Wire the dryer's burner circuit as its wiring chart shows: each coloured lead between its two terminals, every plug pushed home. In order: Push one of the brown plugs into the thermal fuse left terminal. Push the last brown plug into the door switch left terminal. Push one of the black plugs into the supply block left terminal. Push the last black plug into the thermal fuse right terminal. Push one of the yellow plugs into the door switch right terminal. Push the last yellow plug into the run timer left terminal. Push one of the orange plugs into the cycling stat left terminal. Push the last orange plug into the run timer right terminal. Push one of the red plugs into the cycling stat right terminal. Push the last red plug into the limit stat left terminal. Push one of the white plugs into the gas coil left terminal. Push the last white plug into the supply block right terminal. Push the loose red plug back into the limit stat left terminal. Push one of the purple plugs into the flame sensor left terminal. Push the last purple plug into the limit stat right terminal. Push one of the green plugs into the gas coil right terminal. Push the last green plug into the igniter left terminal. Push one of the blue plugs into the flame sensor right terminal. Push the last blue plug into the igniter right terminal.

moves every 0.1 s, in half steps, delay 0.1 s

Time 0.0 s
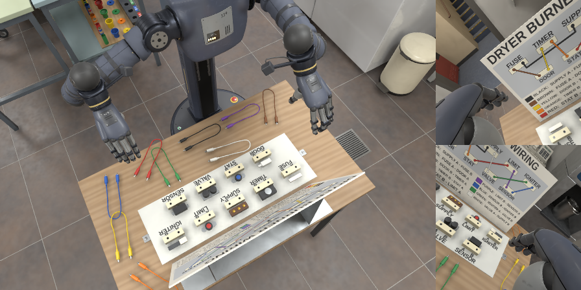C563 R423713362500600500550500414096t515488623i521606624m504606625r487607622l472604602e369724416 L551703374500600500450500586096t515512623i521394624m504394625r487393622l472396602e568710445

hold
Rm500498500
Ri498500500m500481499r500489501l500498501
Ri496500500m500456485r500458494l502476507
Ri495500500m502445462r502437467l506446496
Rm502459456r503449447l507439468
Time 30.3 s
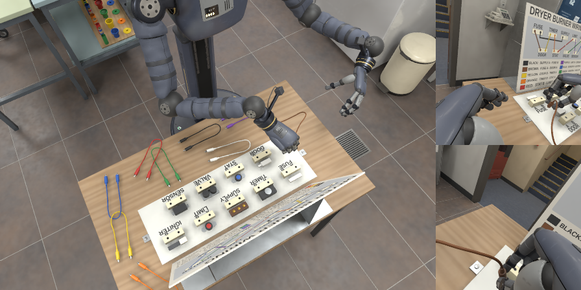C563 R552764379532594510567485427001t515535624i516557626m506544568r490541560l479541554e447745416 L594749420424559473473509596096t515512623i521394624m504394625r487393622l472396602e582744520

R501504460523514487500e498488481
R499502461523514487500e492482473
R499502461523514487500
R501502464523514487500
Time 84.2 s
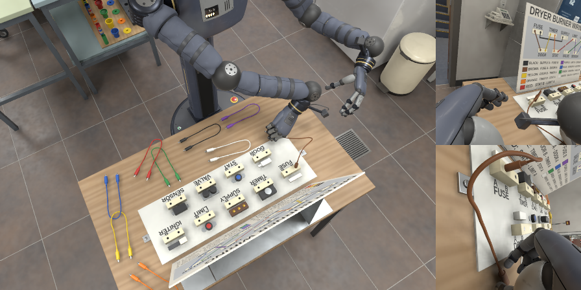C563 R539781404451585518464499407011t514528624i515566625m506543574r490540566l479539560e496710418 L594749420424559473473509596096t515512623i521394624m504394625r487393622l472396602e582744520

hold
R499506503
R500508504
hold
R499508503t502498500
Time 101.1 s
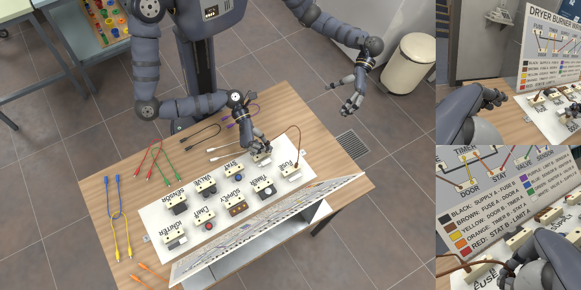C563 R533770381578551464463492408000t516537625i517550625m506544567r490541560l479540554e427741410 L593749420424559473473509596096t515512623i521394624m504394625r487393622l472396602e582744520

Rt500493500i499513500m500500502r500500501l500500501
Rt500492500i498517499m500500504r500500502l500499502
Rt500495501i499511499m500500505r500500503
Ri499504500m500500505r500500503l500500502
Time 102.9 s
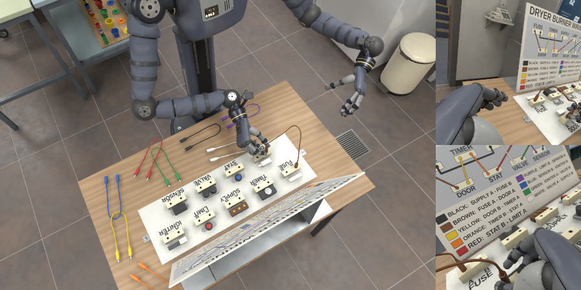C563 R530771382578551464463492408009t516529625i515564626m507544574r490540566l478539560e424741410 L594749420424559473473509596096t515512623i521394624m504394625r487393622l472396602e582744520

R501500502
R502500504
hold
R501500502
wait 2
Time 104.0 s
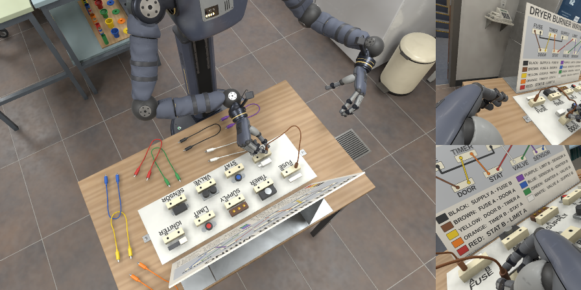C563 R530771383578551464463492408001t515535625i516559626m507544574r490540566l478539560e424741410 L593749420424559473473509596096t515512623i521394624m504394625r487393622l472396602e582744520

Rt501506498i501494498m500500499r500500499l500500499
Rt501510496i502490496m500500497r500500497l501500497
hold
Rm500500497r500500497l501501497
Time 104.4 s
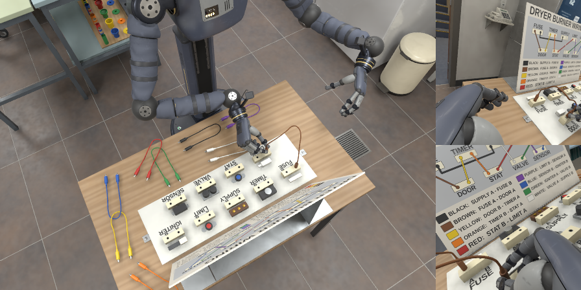C563 R530771383578551464463492408000t515536625i517558626m507544572r490540563l479539557e424741410 L594749420424559473473509596096t515512623i521394624m504394625r487393622l472396602e582744520

Ri501491497m500500497r500500497l501501497
Rm500500497
Rm500500497r500500497l500500498
hold
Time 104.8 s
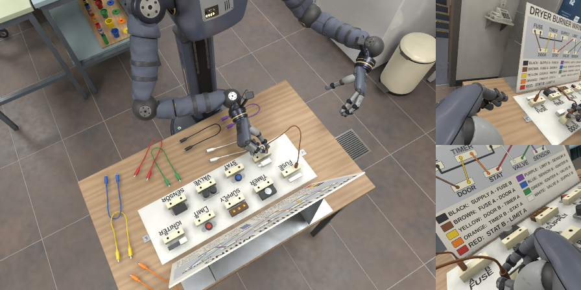C563 R530771382578551464463492408000t515535624i516558625m507544567r490540560l479540554e424741410 L594749420424559473473509596096t515512623i521394624m504394625r487393622l472396602e582744520

Rt501510497m500500497r500501497l500500498
R498500501
hold
Rm500500497r499501498l500501499
hold
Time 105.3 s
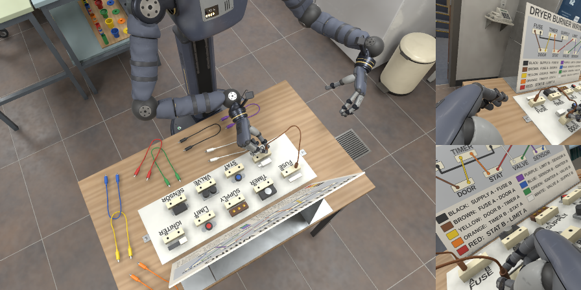C563 R530771383578551464463492408000t515536624i516558625m507544565r490541558l479540552e424741410 L594749420424559473473509596096t515512623i521394624m504394625r487393622l472396602e582744520

R498500501
Rm500501499r500502499l500501499
hold
hold
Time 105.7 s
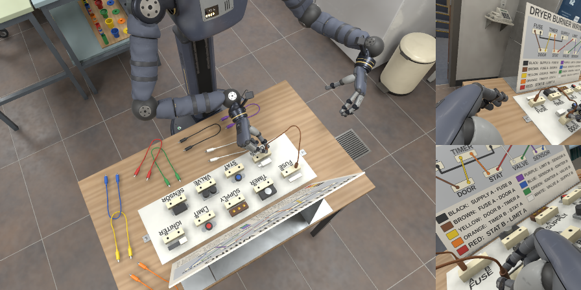C563 R530771383578551464463492408001t515536624i516558625m507545562r490543556l478542551e424741410 L594749420424559473473509596096t515512623i521394624m504394625r487393622l472396602e582744520

Rt501515495i502487495m500500501
R500502500t502518494i503483494
R502502499
R501502497
R501502497i501483493m500500499
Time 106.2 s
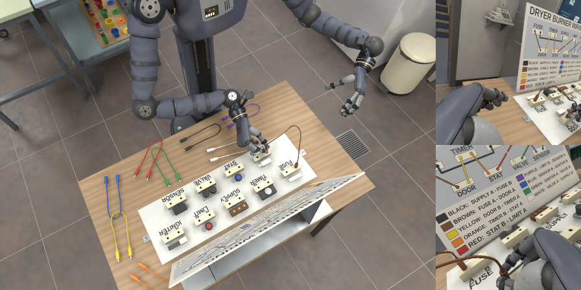C563 R530771383578551464463492408000t516536624i518557626m507545563r490543556l478542551e424741411 L593749420424559473473509596096t515512623i521394624m504394625r487393622l472396602e582744520

hold
hold
hold
R500504500
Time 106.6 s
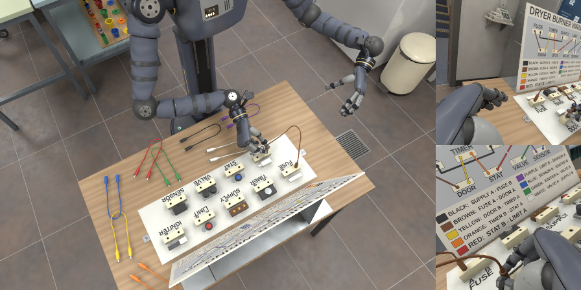C563 R530771382578551464462492408000t516536625i516557625m507545562r490543556l478542551e424741410 L593749420424559473473509596096t515512623i521394624m504394625r487393622l472396602e582744520

R502508499
R502510499
R502512499e500510513
hold
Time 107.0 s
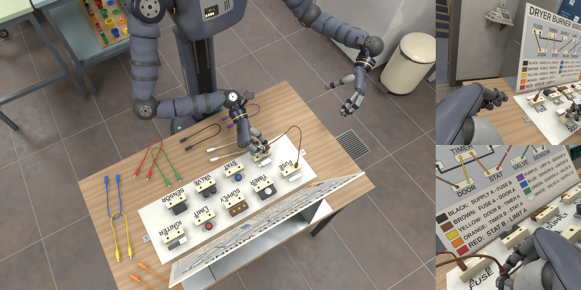C563 R530772382578551464462492408000t517536625i516557625m507545562r490543556l478542551e425742411 L593749420424559473473509596096t515512623i521394624m504394625r487393622l472396602e582744520

hold
hold
R500510500
R500514500t499518493i503483493
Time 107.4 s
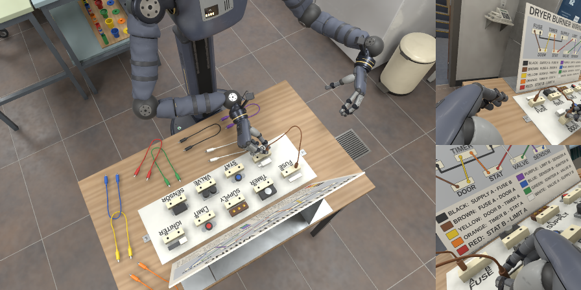C563 R531772382578550464462492408000t517536625i516557625m507545562r490543556l478542551e424742412 L593749420424559473473509596096t515512623i521394624m504394625r487393622l472396602e582744520

R500516500
R502516499
hold
hold
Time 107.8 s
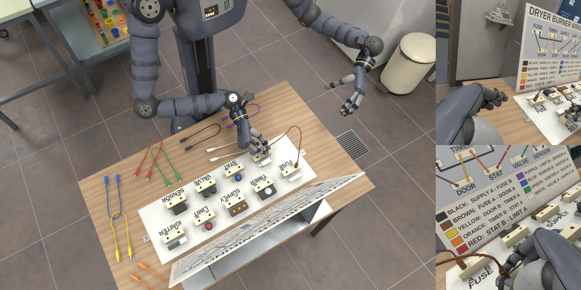C563 R531773382578550464462492408000t517536624i516557625m507545562r490543556l478542551e425743412 L593749420424559473473509596096t515512623i521394624m504394625r487393622l472396602e582744520

hold
R498506501
R498502501
R498498501
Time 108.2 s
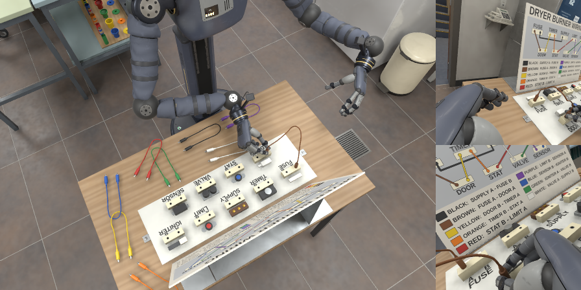C563 R531773382578551464463492408000t516536624i516557625m507545562r490543556l478542551e425743412 L593749420424559473473509596096t515512623i521394624m504394625r487393622l472396602e582744520

R500496500
hold
hold
hold
hold
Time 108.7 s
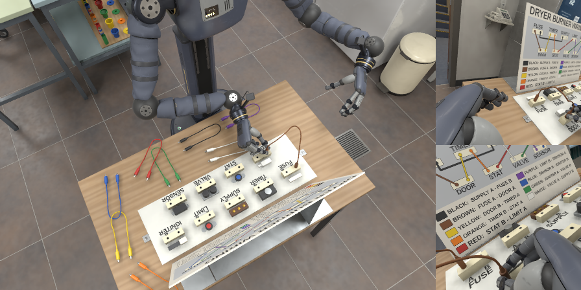C563 R531773382578551464463493408000t515536624i516557625m507545562r490543556l478542551e425743412 L594749420424559473473509596096t515512623i521394624m504394625r487393622l472396602e582744520

R499496498
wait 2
Rt500513496i502487495
Rt500504499i501495499
Rt500499500i500501500
Rt501498500i500502500
R500500500t501498500i500503500
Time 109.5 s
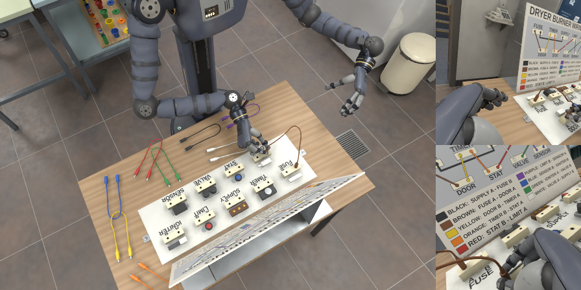C563 R531772382578551464462492408003t514534625i516558626m507545562r490543556l478542551e424743412 L594749420424559473473509596096t515512623i521394624m504394625r487393622l472396602e582744520

Rt500497500i499504500
Rt500495500i499506500m500499505r500498504l500499504
Rr500499503l500499503
Rm499499508r500498507l501498506
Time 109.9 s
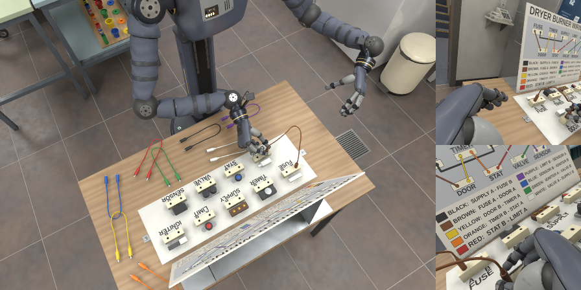C563 R531772382578551464462492408009t515529625i515563626m507544565r490542558l478541553e424743412 L593749420424559473473509596096t515512623i521394624m504394625r487393622l472396602e582744520

Rr500499504l500500503
Rm500501504r500500504l500500503
Rm500500502r500500502l500500502
Rm500500502r500500502
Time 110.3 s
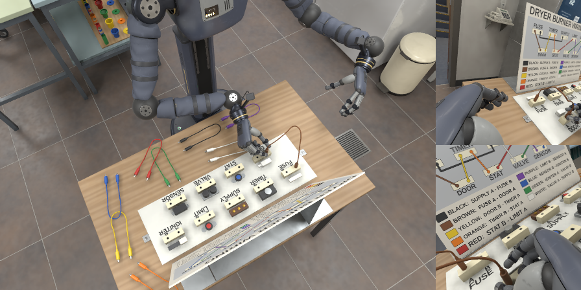C563 R531772382578551464463492408011t515528625i515565626m506543572r490541564l478540558e425743412 L593749420424559473473509596096t515512623i521394624m504394625r487393622l472396602e582744520

Rm500500502
Rm500500502r500500502l500500501
Rr500499501
Rr500499501
Rl501499501
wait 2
R491486504t500502500i500499500
R482470509
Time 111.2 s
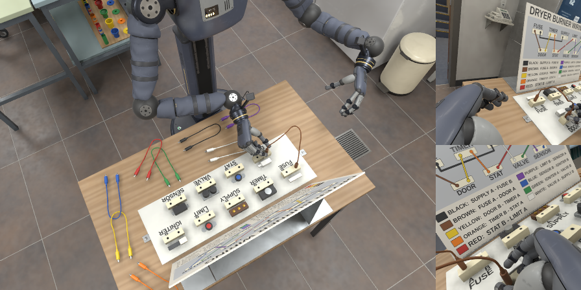C563 R530771382578551464462492408011t515528625i515565626m506543574r490540566l479539560e424742412 L594749419424559473473509596096t515512623i521394624m504394625r487393622l472396602e582744520

R474466510500498509500t500501500
R469470508500494518500
R466476503499492525500
R465482501499492529500e479472475
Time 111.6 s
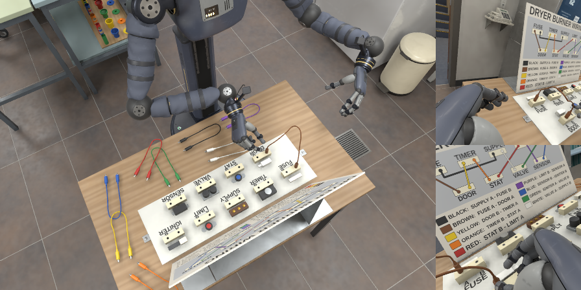C563 R523765384572561467468487406010t515529625i515565626m506543574r490540566l479539560e418739410 L593749420424559473473509596096t515512623i521394624m504394625r487393622l472396602e582744520

R466484503497492530500
R467484505497492530500
R467484505499492531500
R466484503499492531500
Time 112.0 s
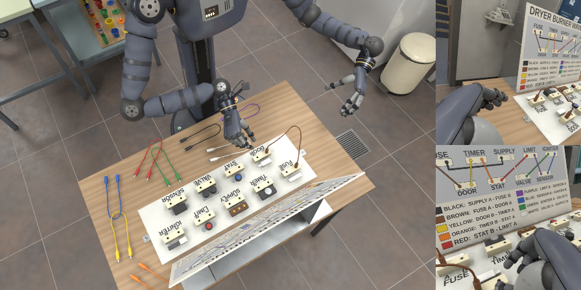C563 R516762385559574469476480405010t515529625i515565626m506543574r490540566l479539560e415734405 L593749420424559473473509596096t515512623i521394624m504394625r487393622l472396602e582744520

R465486501498492532500e490472478
R467486500498492532500
R469486499499492531500
R469486499499492531500
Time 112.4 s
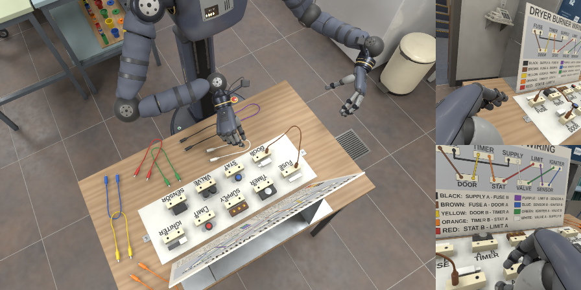C563 R507759385540587472489474404010t515529625i515565626m506543574r490540566l479539560e413728401 L593749419424559473473509596096t515512623i521394624m504394625r487393622l472396602e582744520

R468484502499492529500
R469486504497492530500
R468486502498492532500
R467486500499492531500e499474483
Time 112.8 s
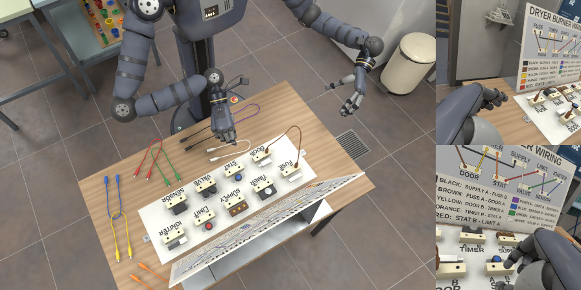C563 R499757386521594472501471404010t515529625i515565626m506543574r490540566l479539560e412724398 L593749420424559473473509596096t515512623i521394624m504394625r487393622l472396602e582744520

R464488504499492531500
R463494507498492532500
R463504507498492532500
R465514506499492531500
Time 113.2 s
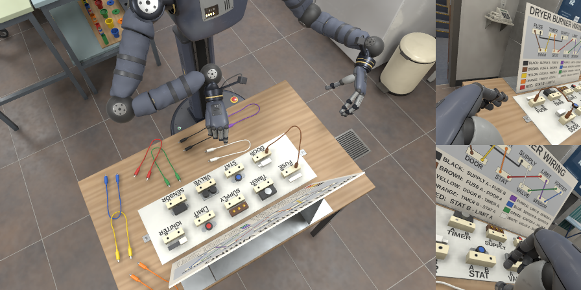C563 R492756387503596472512471405010t515529625i515565626m506543574r490540566l479539560e411720396 L593749420424559473473509596096t515512623i521394624m504394625r487393622l472396602e582744520

R468518507499492531500
R469518506499492531500
R469518506498492532500
R468516507498492532500e503492492
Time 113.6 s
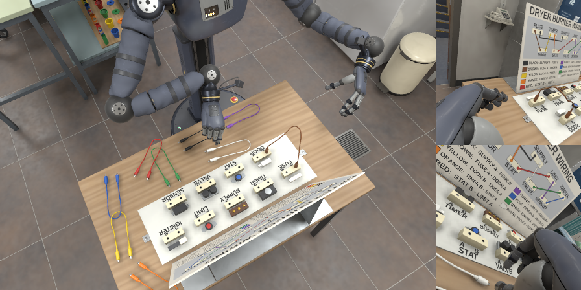C563 R484760388483594470524475406010t515529625i515565626m506543574r490540566l479539560e411719395 L593749420424559473473509596096t515512623i521394624m504394625r487393622l472396602e582744520

R467518505499492529500
R469518504499492529500e504486489
R474520506500490529500e526450466
R476518505500492527500e549416445
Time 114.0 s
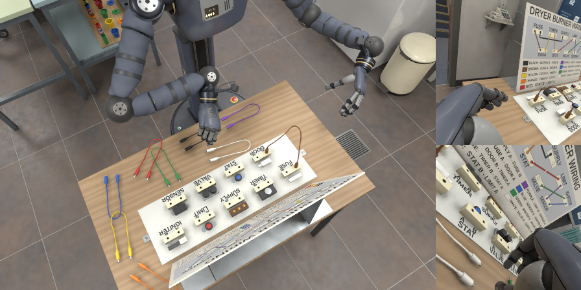C563 R477764389465588468535481408010t515529625i515565626m506543574r490540566l479539560e413714392 L593749420424559473473509596096t515512623i521394624m504394625r487393622l472396602e582744520

R470516503498494528500e562410448
R467516505499494529500e562424462
R465516506499494531500e559442474
R464520504499494531500e554460483
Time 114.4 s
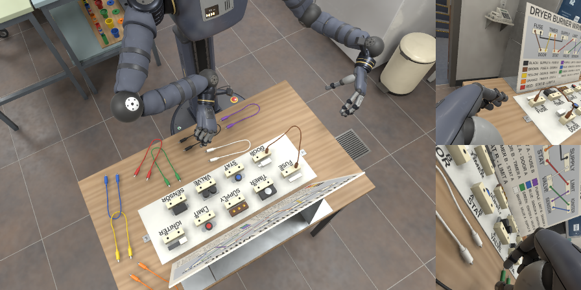C563 R468767390447576464544489411010t515529625i515565626m506543574r490540566l479539560e426698383 L594749420424559473473509596096t515512623i521394624m504394625r487393622l472396602e582743520

R468522502499494529500e547478491
R475524503500494524500e539494497
R482526504501494520500
R485530505499496516500e524514504
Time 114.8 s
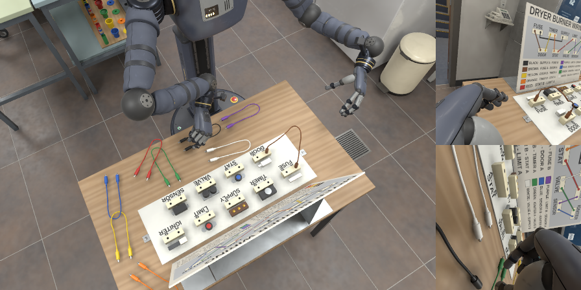C563 R463772390437567461549495413010t515529625i515565626m506543574r490540566l479539560e434696382 L593749420424559473473509596096t515512623i521394624m504394625r487393622l472396602e582744520

R486528507499496512500
R487524506501498511500
R490518503500498509500
R494512501499498507500
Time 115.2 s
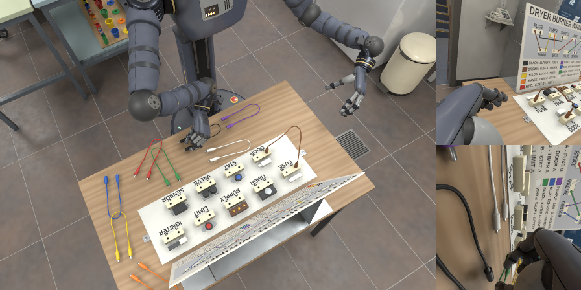C563 R460776391432561459551499414010t515529625i515565626m506543574r490540566l479539560e437699383 L593749420424559473473509596096t515512623i521394624m504394625r487393622l472396602e582743520

R498508501
R500504500
hold
hold
R500506500
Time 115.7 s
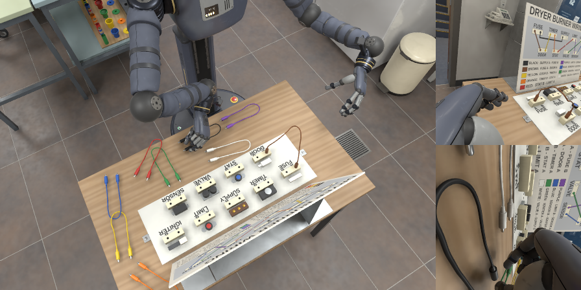C563 R460778391432560459552500414010t515529625i515565626m506543574r490540566l479539560e438700383 L593749420424559473473509596096t515512623i521394624m504394625r487393622l472396602e582743520

R500510500
R501514502
R501516502e510506502
R500514500
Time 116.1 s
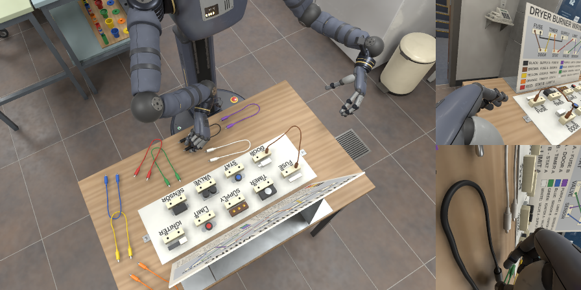C563 R460780391432560459552500414010t515529625i515565626m506543574r490540566l479539560e439702384 L593749420424559473473509596096t515512623i521394624m504394625r487393622l472396602e582743520

R500510500
hold
hold
hold
Rt501506500i501494500
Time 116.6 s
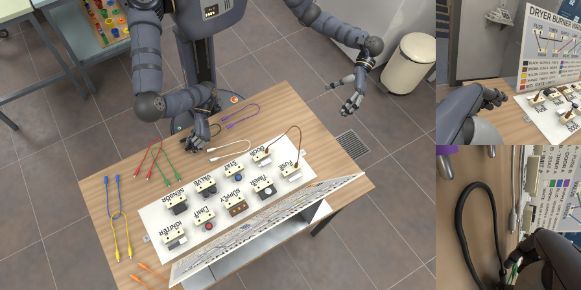C563 R460781391432560458552499414010t514529625i515565626m506543574r490540566l479539560e439702384 L593749420424559473473509596096t515512623i521394624m504394625r487393622l472396602e582743520

hold
Rt501506500i501493500
Rt501506500i501491499
Rt501506500i502490499
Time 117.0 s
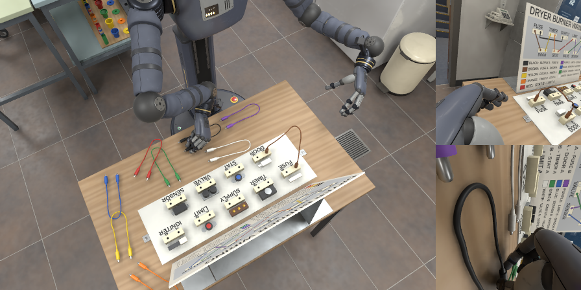C563 R460781391432560458552499414002t514535625i515562627m506543574r490540566l479539560e439702384 L594749420424559473473509596096t515512623i521394624m504394625r487393622l472396602e582743520

Rt501506500i502489499
Rt500503499i501492498
Rt501507497i502488496m500500498r500500498l500501499
Rt501510496i502486495m500500497r500500497l500500497
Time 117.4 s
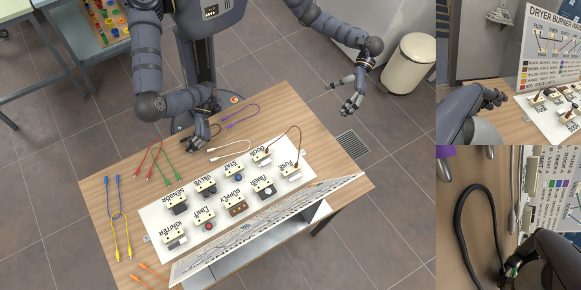C563 R460781391432560458552499414000t514537625i515560627m506543574r490540566l479539559e439702384 L594749420424559473473509596096t515512623i521394624m504394625r487393622l472396602e582743520

R496500502m500500497l501500497
R498492501t501510497i502485496m500500497r500500497l501500497
R498486501i502486496m500500497r500500497l501500497
R500480500t501508498i502490497m500500497
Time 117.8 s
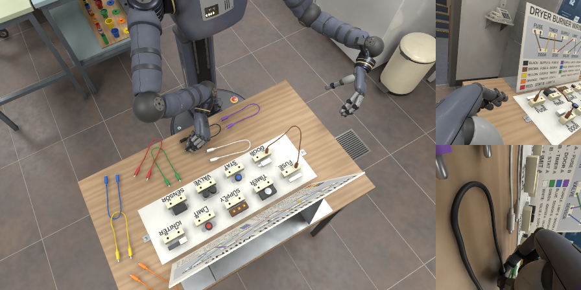C563 R460780391432560459552500414000t515537625i516558627m506543570r490540562l480539556e439701384 L593749419424559473473509596096t515512623i521394624m504394625r487393622l472396602e582743520

R498480501t501507498i501492497m500500497r500501497l500501498
R497480499m500501498r500501499e505480493
R499486498r500502499l499501500
R500492500t501508498
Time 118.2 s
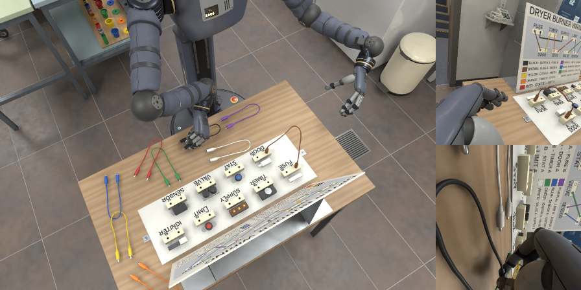C563 R460776391432560459552500414000t515536625i516558626m506544567r490541560l479540554e439698383 L593749420424559473473509596096t515512623i521394624m504394625r487393622l472396602e582744520

hold
Rm500499501r500500501
hold
hold
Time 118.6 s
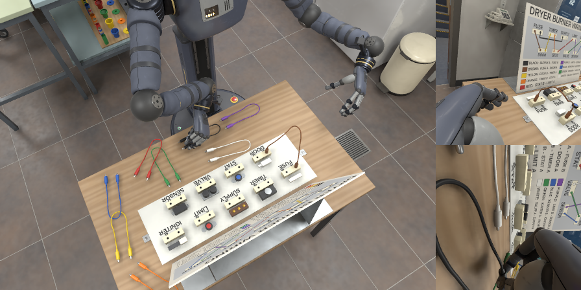C563 R460776391432560459552500414000t515536625i516558626m507544568r490541560l478540554e439698382 L593749420424559473473509596096t515512623i521394624m504394625r487393622l472396602e582744520

hold
R507492497505500496500
R514480491507500488500
R517468485510502480500
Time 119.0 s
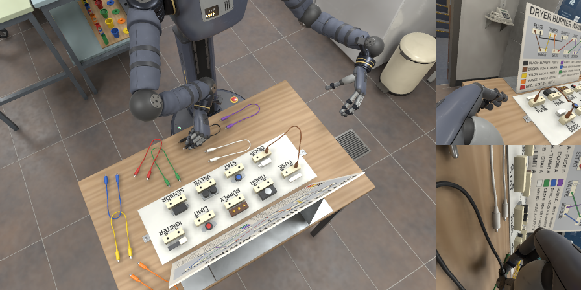C563 R461774390434564460552500414000t515536625i516558626m507544568r490541560l478540554e437695382 L594749420424559473473509596096t515512623i521394624m504394625r487393622l472396602e582744520

R521462483515502475500
R523458483516500473500e445444495
R522456481516500473500
R522456481516502473500
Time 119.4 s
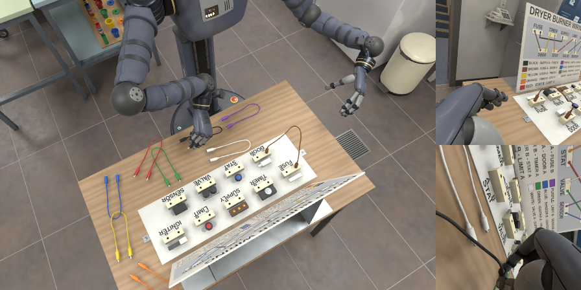C563 R466766387448579469551500414000t515536625i516558626m507544568r490541560l478540554e425684381 L593749419424559473473509596096t515512623i521394624m504394625r487393622l472396602e582744520

R522460481516502473500e423468510
R522464476516500473500e420484518
R524472471516500473500
R527482463516500473500
